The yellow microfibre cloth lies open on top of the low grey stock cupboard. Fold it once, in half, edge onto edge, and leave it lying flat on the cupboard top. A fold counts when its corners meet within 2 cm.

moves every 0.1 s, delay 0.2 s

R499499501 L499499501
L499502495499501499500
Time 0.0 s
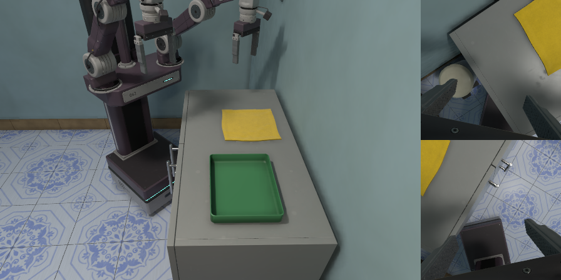C538 R458597474500600500430500429110e414558510 L539613532500600500430500429110e493573568

L500508485497501498492
R499500500 L501514473495502496500
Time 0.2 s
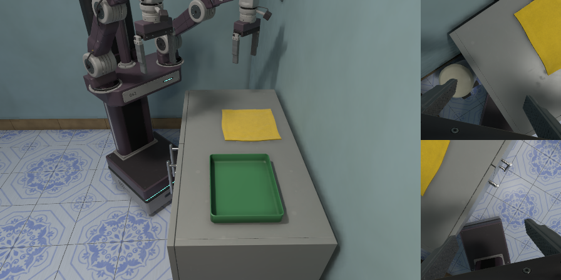C538 R458597474500600500430500429110e415558510 L538613532500600500430500429110e493573568

L502518462493503494495
L502520455492504492500
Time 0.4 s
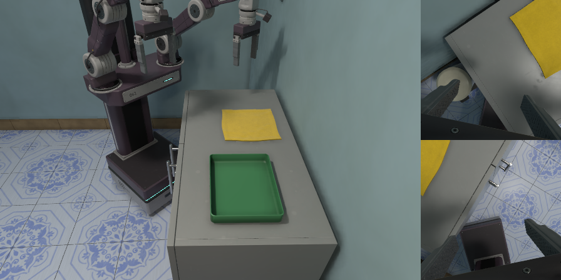C538 R458597475500600500430500429110e415558510 L539615530501600498429500429102e492572567

L502521453491504492494
L503521453490504492500
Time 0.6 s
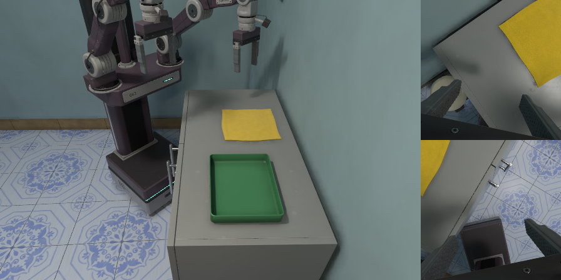C538 R458597474500600500430500429110e415558510 L539619522505600494428499431097e491572566

L503521452490504492493
L503521452490504492500
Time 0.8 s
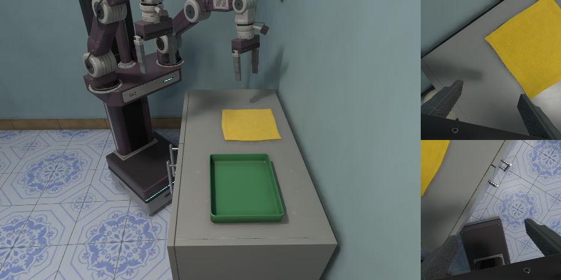C538 R458597474500600500430500429110e415558510 L540625510511598486425499434091e489572564

L502521453490504492496
L502521453490504492500
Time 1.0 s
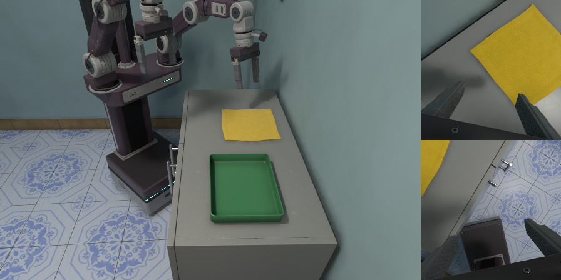C538 R458597474500600500430500429110e415558510 L540630500516597480423499436084e488573561

L501522454490505492500
L501522458490504492500
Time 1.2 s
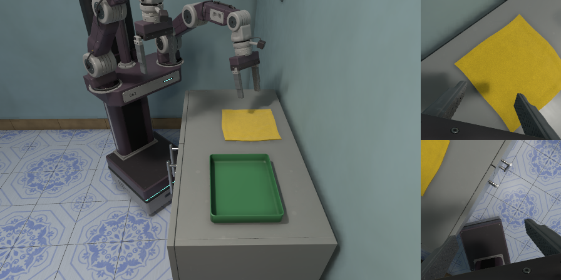C538 R458597474500600500430500429110e415558510 L541634490520594473422499438080e487575558

L500520465492503493500
L499517473494502495500
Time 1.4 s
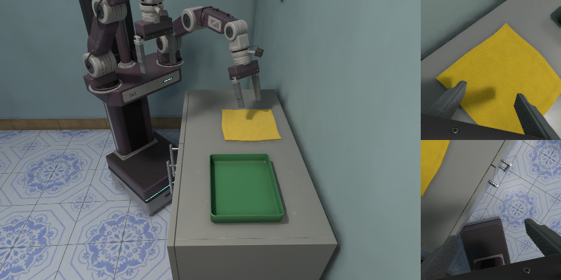C538 R458597474500600500430500429110e415558510 L541640480524591467419499441080e486579555

L499514482496502497500
L499509490
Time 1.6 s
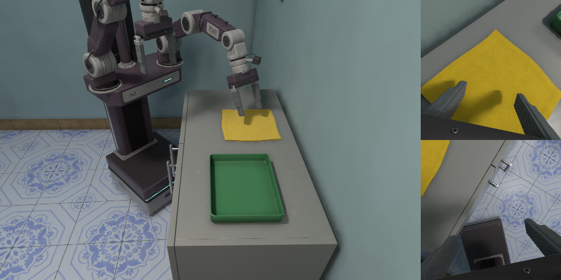C538 R458597474500600500430500429110e414558510 L541644473527588462418500442080e485581552

L499503496498500499500
hold
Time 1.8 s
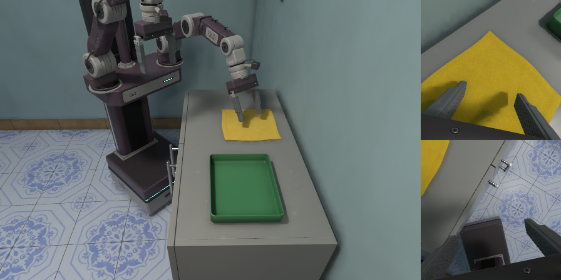C538 R458597474500600500430500429110e414558510 L541646471528587460418500443080e485584550

hold
hold
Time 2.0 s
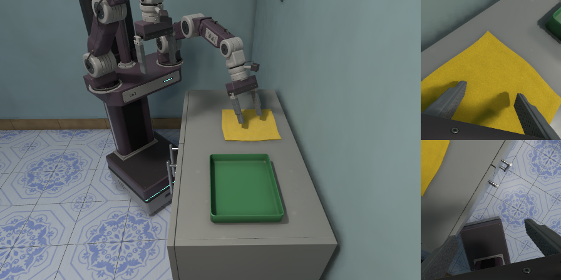C538 R458597474500600500430500429110e414558510 L541647469528587459418500443080e485584550

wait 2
L499499502
L499498502
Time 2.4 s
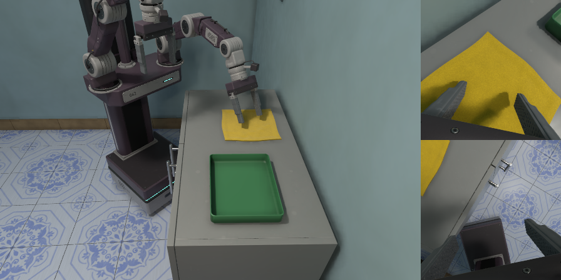C538 R458597474500600500430500429110e414558510 L541647469529586459418500443080e485584550

hold
hold
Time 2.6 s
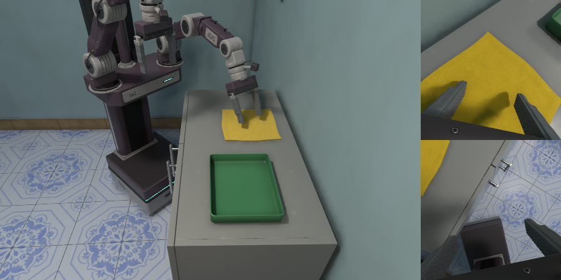C538 R458597474500600500430500429110e414558510 L541647470529586459418500443080e485583550

hold
L500503501
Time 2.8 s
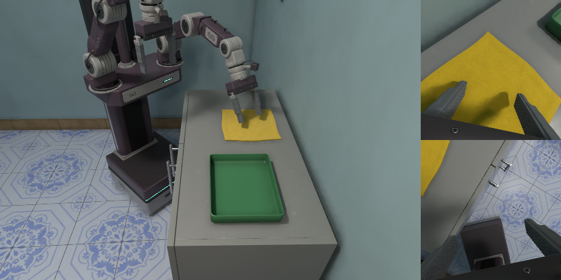C538 R458597474500600500430500429110e414558510 L541647470529586459418500443080e485583550

L500506501
L499507501
L499507501
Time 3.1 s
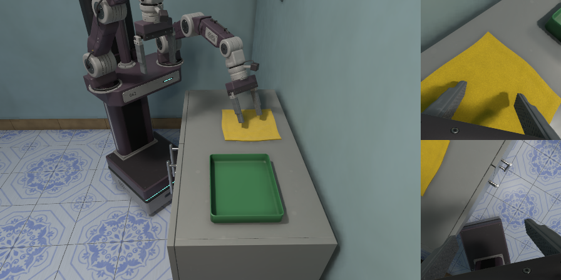C538 R458597474500600500430500429110e415558510 L541647470529586459418500443080e485583550

L499505501
L499503501
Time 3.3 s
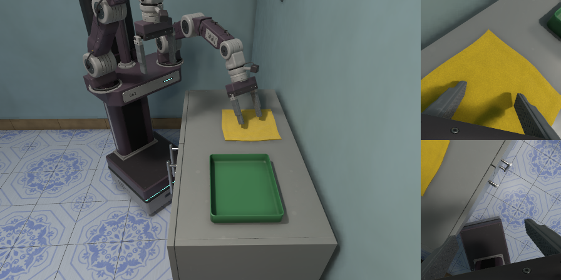C538 R458597474500600500430500429110e415558510 L541649470529586459418500443080e485584550

L499501501
hold
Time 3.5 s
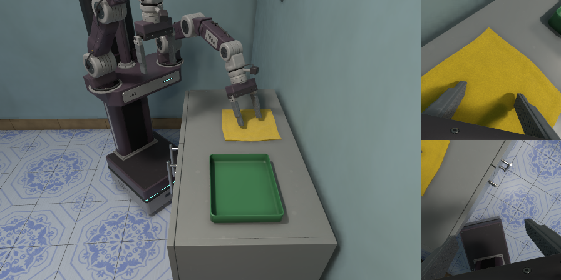C538 R458597474500600500430500429110e414558510 L541651470529586459418500443080e485584550

L500499501
hold
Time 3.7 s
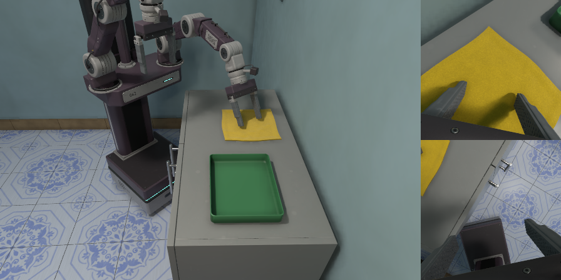C538 R458597474500600500430500429110e414558510 L541651470529586459418500443080e485584550

hold
L499501501
L499502501
hold
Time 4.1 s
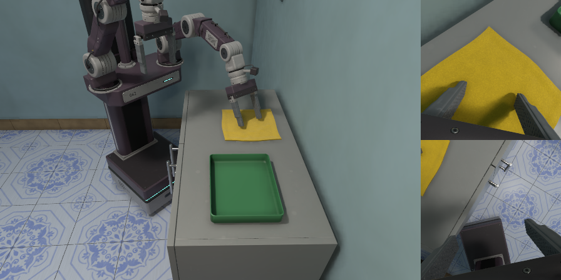C538 R458597474500600500430500429110e414558510 L541651470529586459418500443080e485584550

hold
hold
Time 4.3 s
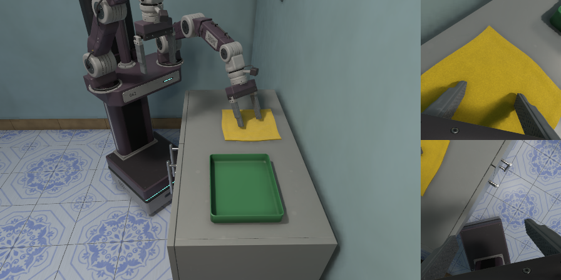C538 R458597474500600500430500429110e414558510 L541652470529586459418500443080e485584550

L499501501
L500502501
hold
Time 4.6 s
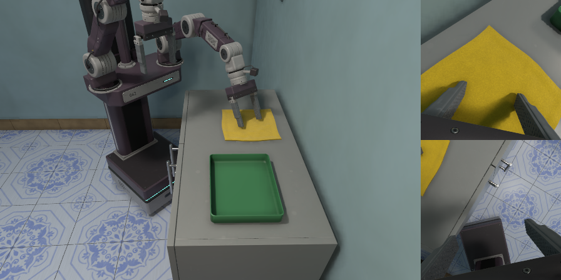C538 R458597474500600500430500429110e414558510 L541652470529586459418500443080e485584550

hold
L497501503501497501500
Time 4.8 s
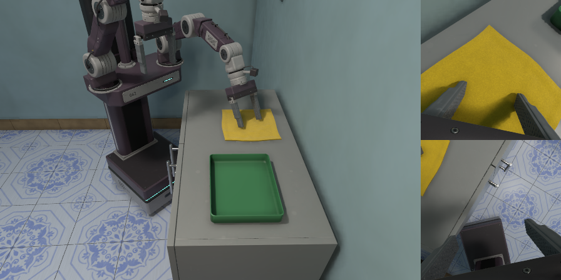C538 R458597474500600500430500429110e414558510 L541652470529586459418500443080e485584550

L494501507502494502500
L490501511504490503500
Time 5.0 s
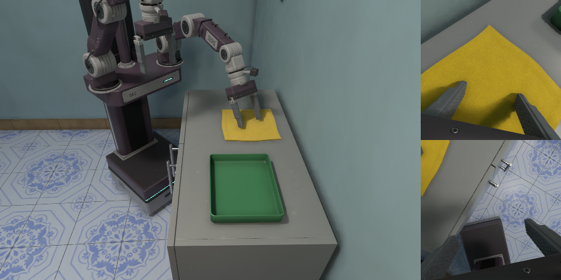C538 R458597474500600500430500429110e415558510 L541652470529586459418500443080e485584550

L488501514505486503500
L487501515505485504500
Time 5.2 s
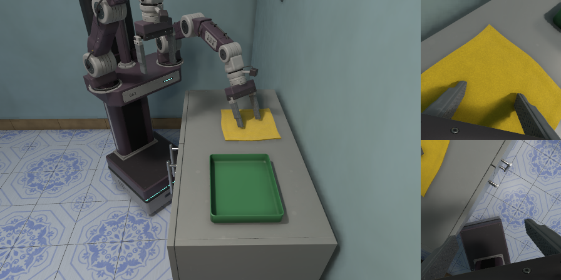C538 R458597474500600500430500429110e415558510 L540652471529587461420500440080e485583550

L487502516504485505500
L486502516504485505500
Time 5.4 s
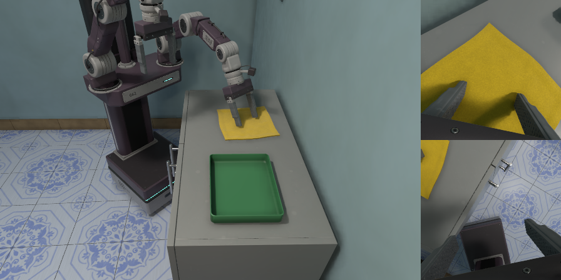C538 R458597474500600500430500429110e415558510 L538652473530589465424500435080e483582550

L486501516505484505500
L486502516504484506500
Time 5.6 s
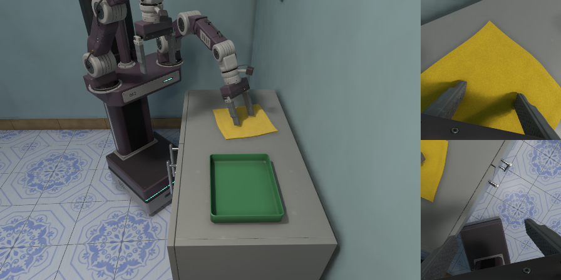C538 R458597474500600500430500429110e415558510 L535653476531591472434500425080e481581549

L486502516504485506500
L487501515503487505500
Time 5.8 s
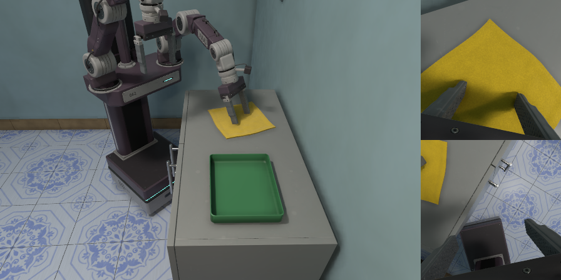C538 R458597474500600500430500429110e415558510 L533653479531592476440500420080e480580549

L490502513503489504500
L492502510502491504500
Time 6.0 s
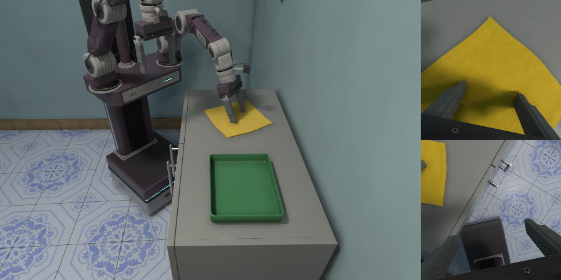C538 R458597474500600500430500429110e415558510 L530653482529594484452500412080e479580549

L494500507501493503500
L496494505
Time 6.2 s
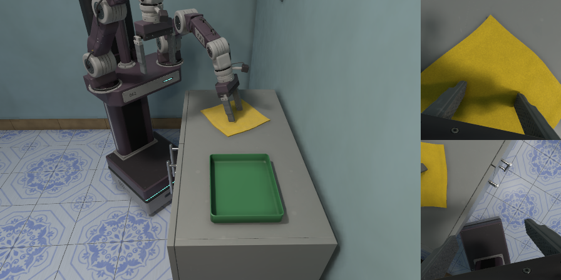C538 R458597474500600500430500429110e415558510 L528653485528595487459500409080e478579549

R500500502500499500493 L498489503501500501495
R505503505500495500500 L499488502502507500500
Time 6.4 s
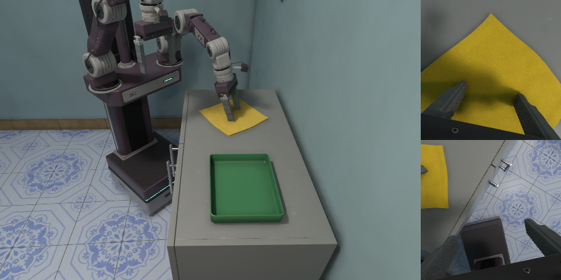C538 R458597474500600500430500429110e415558510 L527653486526596489464500407080e478579549

R510508509500491500479 L499491503502514500490
R517515514500485500500 L499491506503523501500
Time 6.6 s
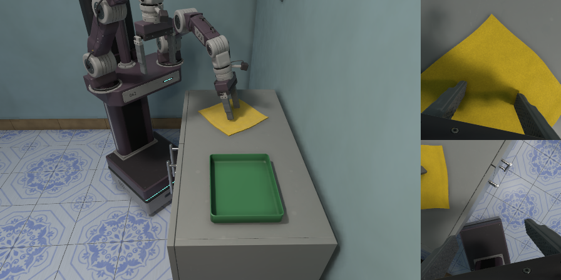C538 R458597474500600500430500428110e415558510 L526651487526596490464500407076e478579549

R522520517500480499486 L499491511505530501492
R523522518500478499500 L499491516506534501500
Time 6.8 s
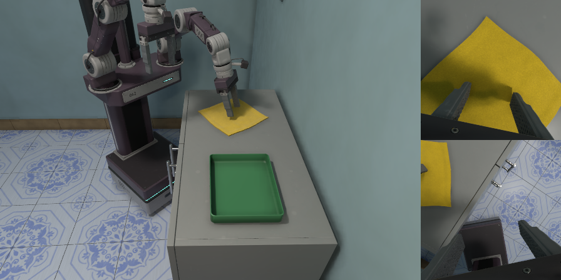C538 R460599476500600500435500424089e415558511 L526649487525596489456501410066e478578550

R522523517500478500486 L498492520506534501491
R521524516500478500500 L498493524505534501500
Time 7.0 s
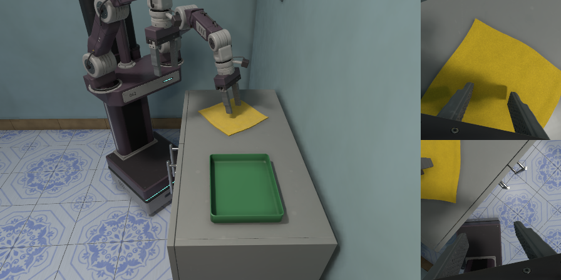C538 R465603479500600500447500415075e416558513 L526647489522597487438504422058e479575552

R520524516500478499486 L498495527505534501491
R519525515500478499500 L498496529506534501500
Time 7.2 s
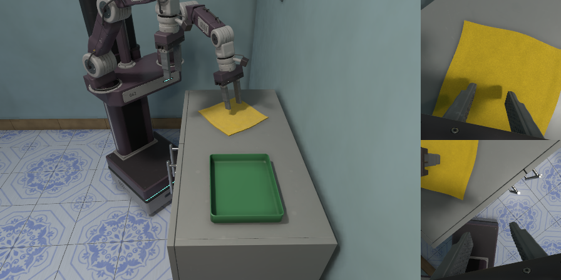C538 R470608483499600500461500408061e418558514 L526646493518597486420506440050e479572555

R518525514500478499486 L498496530506534500491
R517526513500478499500 L499497530506534500500
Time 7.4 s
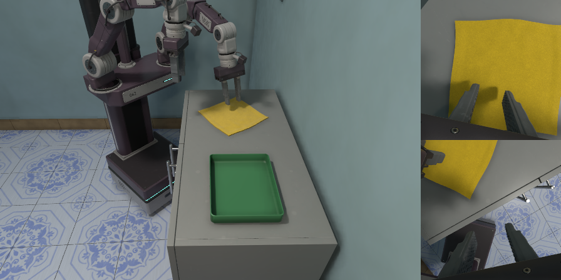C538 R474614486499600500476500403047e420559516 L526645498514598486408508462041e480569560

R516527512500478499497 L498498529506535501500
R514527511500478499500 L498500528506535501500
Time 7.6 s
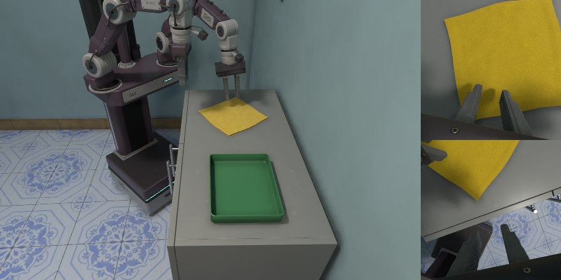C538 R477618488499600500489500401034e422560517 L525644503511598486402508480031e480566563

R513528510500478500500 L499501526506534501500
R513528510500478500500 L499501523506534501500
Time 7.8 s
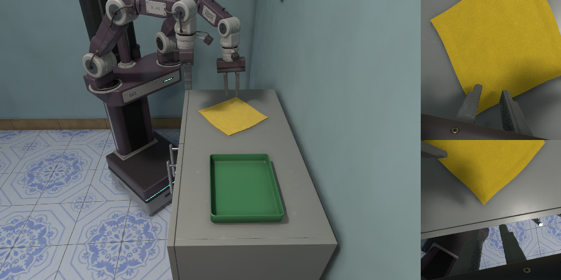C538 R481624491500600500505500400030e424561517 L525644509508599488401509505032e480564566

R512529509500479499500 L498502520506533500503
R509526508500481499500 L499503515506530500500
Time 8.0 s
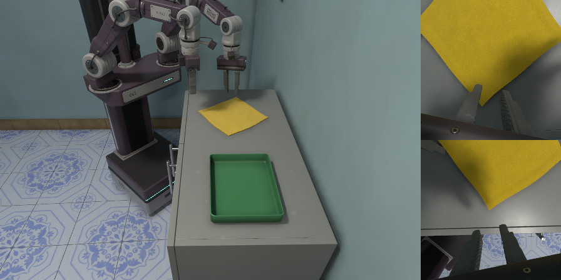C538 R485631493499600500525500403030e426563518 L525644516504600491407507537032e481563568

R506522506500484499500 L499502509505526500495
R505516504500487499500 L499502505503519500500
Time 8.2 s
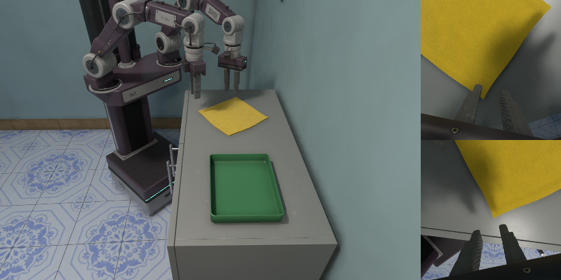C538 R488638495499600500540500408030e429565518 L525645520501600494419504558035e481563569

R503512503500491499500 L498502503502513500500
L499500501501507500500
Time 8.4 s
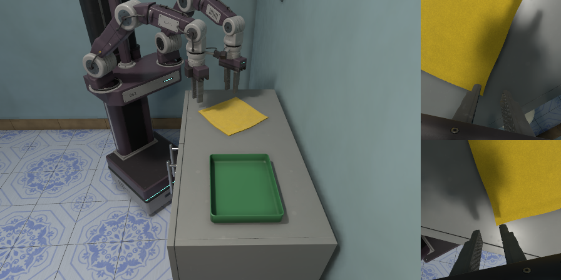C538 R489642496499600500549500413030e430566518 L525645522501600497429502570035e482563569

R500501501500499500500 L499499500
hold
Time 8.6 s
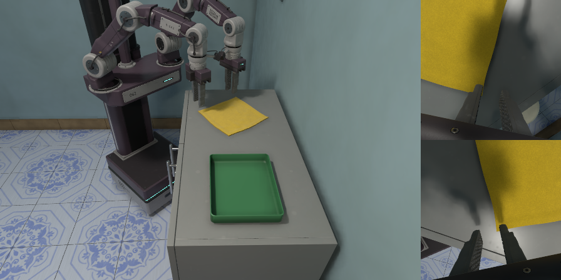C538 R490646497500600500557500418030e431567518 L525646523500600499440501580030e482563568

hold
hold
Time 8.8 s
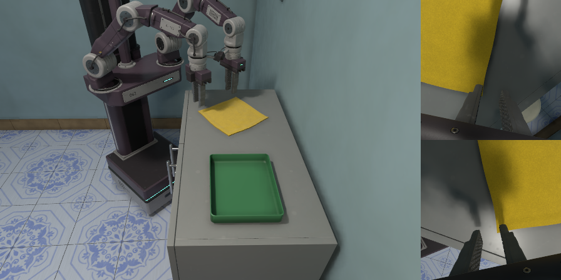C538 R491646497500600500558500419030e431567519 L525646523500600500442500581030e482564568

hold
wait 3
R498498500 L499499500
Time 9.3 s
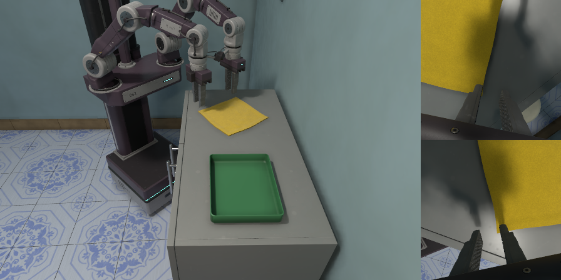C538 R491646497500600500558500419030e432567518 L525646523500600500441500581030e482564568

hold
hold
hold
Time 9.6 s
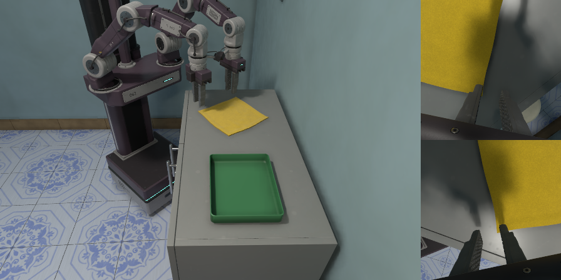C538 R491646497500600500558500419030e431567519 L525646523500600499441500581030e482564568

R503503497 L503503495
R508507492 L508507491500501500500
R510511490500501500500 L511510489
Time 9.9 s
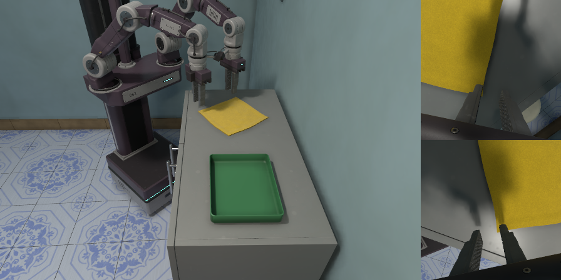C538 R490646497500600500558500419030e431567518 L525646523500600500441500581030e482564568

R509511491 L510511490500501500500
R506510494 L507510493
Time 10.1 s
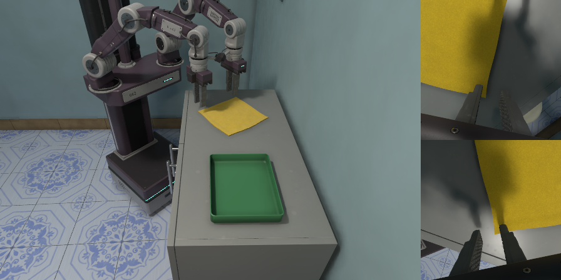C538 R492647496500600500558500419030e433569517 L527647521500600500442500581030e484566566

R503508496 L503508496
R500506498 L501506499
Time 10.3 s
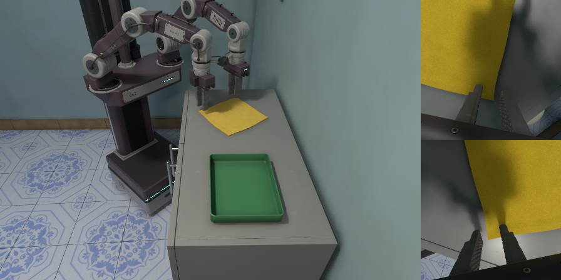C538 R494650494499600500557501418030e436572516 L529650519500600500442500582030e486569564

R499504500 L500504500
hold
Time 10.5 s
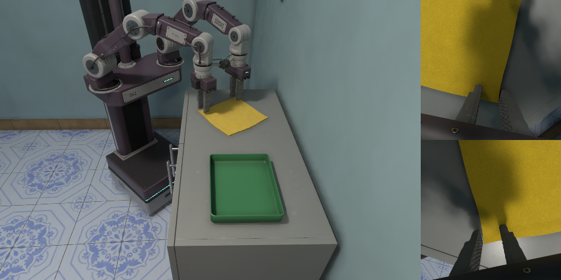C538 R495652493500600500557500418030e437574515 L530652518500600500443500582030e487571563

hold
hold
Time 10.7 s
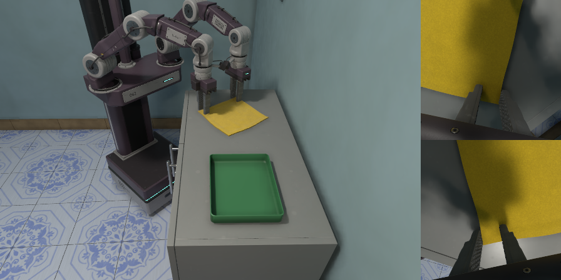C538 R495653493500600500557500418030e437574515 L530653517500600500443500582030e487571563

R499501500 L499501500
R499503500 L499503500
hold
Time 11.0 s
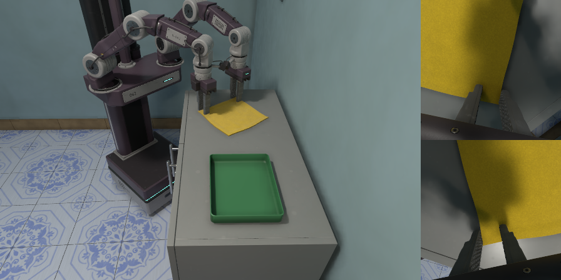C538 R495653493500600500557500418030e437574515 L530653518500600500443500582030e487571563

hold
R499502501500500500492 L499502501500500500492
